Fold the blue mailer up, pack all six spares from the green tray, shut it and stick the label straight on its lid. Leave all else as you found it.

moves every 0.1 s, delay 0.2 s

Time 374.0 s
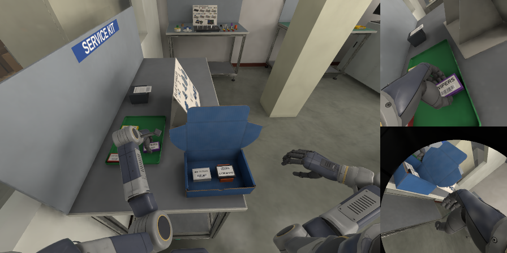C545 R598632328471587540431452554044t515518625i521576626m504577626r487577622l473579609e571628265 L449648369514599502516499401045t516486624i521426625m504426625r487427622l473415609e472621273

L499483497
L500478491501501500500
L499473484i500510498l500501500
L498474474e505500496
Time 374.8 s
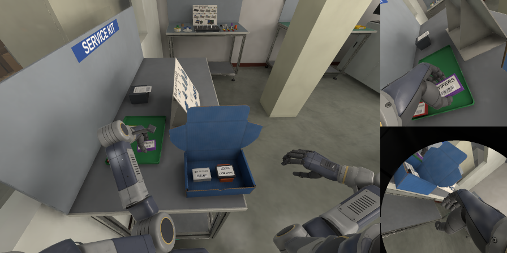C545 R597631328471587540431452554044t515518625i521576626m504577626r487577622l473579609e571628265 L449630356514599503514501401045t515486624i521426625m504426625r487427622l473418609e474620272

L525493463499502500500
L534496468499502500500r501503500l500502500
L539497472499502499500
L542498477499502499500e498504476
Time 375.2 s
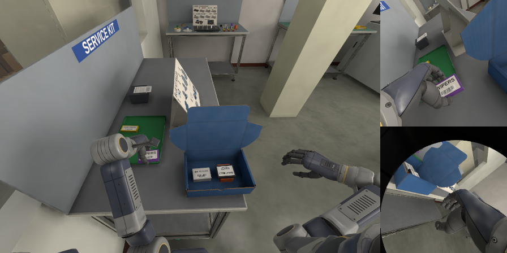C545 R598631328471587540431452554044t515518625i521576626m504577626r487577622l473579609e571628266 L458625339513599503512501401045t515486624i521426625m504426625r487427622l473419609e472626260

L543499483e502501482
L546500490499502500500t500482497r500504499l500502500e506499489
L549501496e511497495
L549500501500502500500e516494499
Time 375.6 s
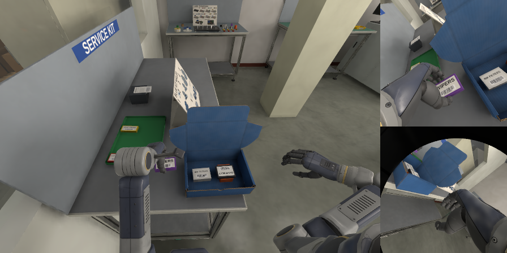C545 R598632328471587540431452554044t515518625i521576626m504577626r487577622l473579609e571628266 L477625330514599502510500400045t514486624i521426625m504426625r488426622l473421609e470629249

L547501502500502499500e517493500
L542505501500502499500e512495498
L534511500e505498496
L524518499e497502494
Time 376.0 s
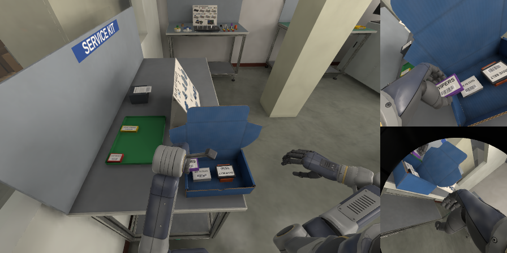C545 R597632328471587540431452554044t515518625i521576626m504577626r487577622l473579609e571628265 L498626330514599501507500400045t514486624i521426625m504426625r487427622l473423609e475627247

L516523499
L509523499
L505520499
L502516499
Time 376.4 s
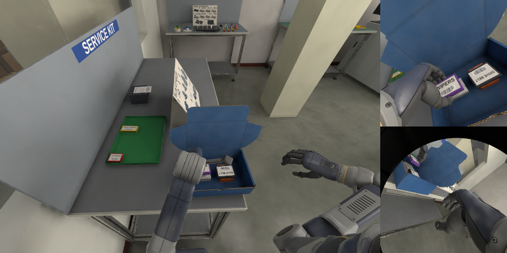C545 R597632328471587540431452554044t515518625i521576626m504577626r487577622l473579609e570628265 L508634331514599500506500400045t514486624i521426625m504426625r487427622l473423609e475627245

L500511498
L499508498t501482497l500501500
L498506499
L498503499
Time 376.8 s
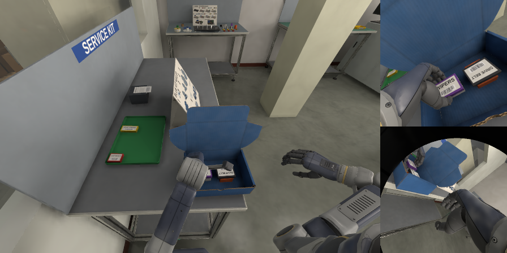C545 R597632328471587540431452554044t515518625i521576626m504577626r487577622l473579609e570628265 L510641330514599501506500400045t514486624i521426625m504426625r487427622l473423609e471629243

hold
Ll498501500
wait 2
L498501499500500500500l498502500
L498502500t500486498i500507499m500504499r500502500l498501500
Lt500495500i500503500m500501500r500501500l499500500
